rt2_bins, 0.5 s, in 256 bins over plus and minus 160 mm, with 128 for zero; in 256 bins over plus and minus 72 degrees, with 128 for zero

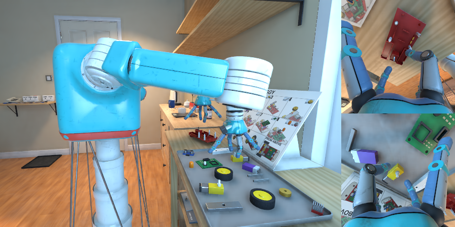R 464 -220 852, 5 -1 -100, 24 97 0, 46, tips 0 -30 123, 92 0 112, 0 30 123, -90 0 114. L 475 73 917, 0 0 -100, -15 -99 0, 46, tips 0 30 123, 96 0 108, 0 -30 123, -92 0 112. Base. Camera 63 -761 1111, 27 95 -17, 96 -27 -1

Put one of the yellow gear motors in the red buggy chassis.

0 129 128 115 128 128 128 163 128 128 128 128 128 128 128 128 128 128 128 128 128 128 128 128 128 128 161 128 128 128 128 128 128 128 128 128 128 128 128 128 128 128
